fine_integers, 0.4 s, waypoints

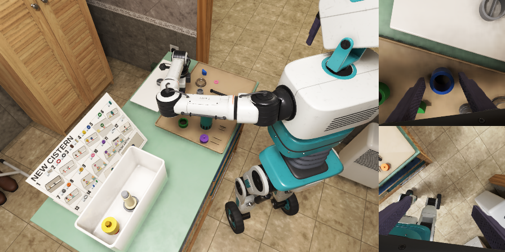R 335 -191 1179, 0 0 -100, 0 -100 0, 128. L 473 394 854, -1 0 -100, 94 -33 -1, 70. Base. Camera -344 604 1849, 53 -16 -83, -30 -96 0
33543,-19064,117912,-31414,1,-2,12800,47279,39406,85401,-25626,-18140,129,7023,0,0,0

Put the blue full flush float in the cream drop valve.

33528,-19040,117915,-31416,1,0,12800,47249,39410,85237,-25714,-18029,95,3023,1,1,-1
